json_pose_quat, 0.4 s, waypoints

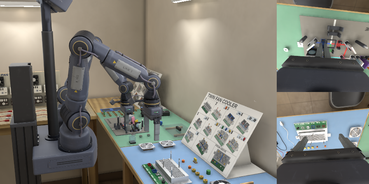R 360 -370 161, 0 0 -100, 0 100 0, 110. L 393 139 36, 0 0 -100, 0 100 0, 4. Base. Camera -68 -1518 605, 30 93 -21, 95 -31 0
{"right": {"position": [0.360, -0.370, 0.161], "rotation": [0.001, 0.000, -1.000, 0.000], "gripper": 0.110}, "left": {"position": [0.393, 0.139, 0.036], "rotation": [0.000, 0.000, 1.000, 0.001], "gripper": 0.004}, "base": [0.000, 0.000, 0.000]}

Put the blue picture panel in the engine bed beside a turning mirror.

{"right": {"position": [0.361, -0.370, 0.161]}, "left": {"position": [0.394, 0.139, 0.035], "gripper": 0.018}}
